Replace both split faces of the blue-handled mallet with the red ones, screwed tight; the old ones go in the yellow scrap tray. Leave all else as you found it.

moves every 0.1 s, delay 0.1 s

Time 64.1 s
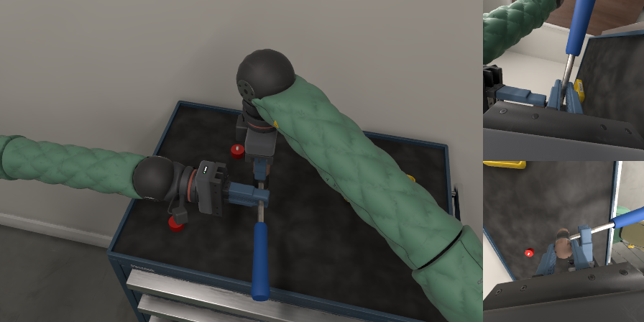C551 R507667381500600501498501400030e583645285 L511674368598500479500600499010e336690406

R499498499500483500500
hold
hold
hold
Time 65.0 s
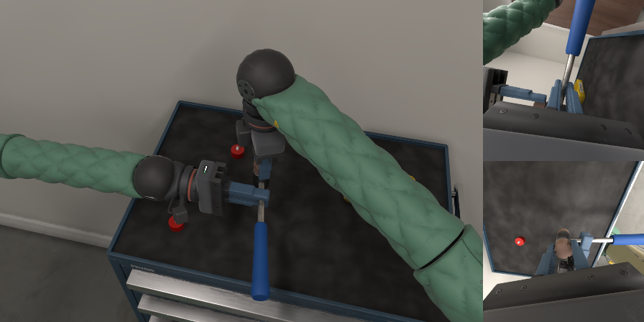C551 R507667380500600501519501402030e583643285 L511675368598500479500600499010e336689406

R499498500e498502504
hold
R498500499 L498499499
hold
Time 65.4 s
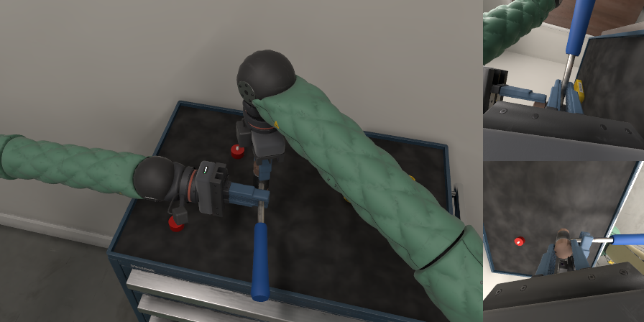C551 R507667381500600501519501402030e583643285 L511675368598500479500600499010e336689406

hold
hold
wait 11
R499498499500500500516
hold
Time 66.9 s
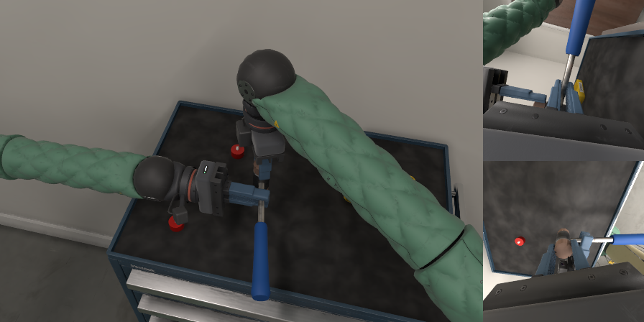C551 R507667381500600501519501402030e583643285 L511674368598499479500600499010e336689406

hold
hold
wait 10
R498498499500500499496
hold
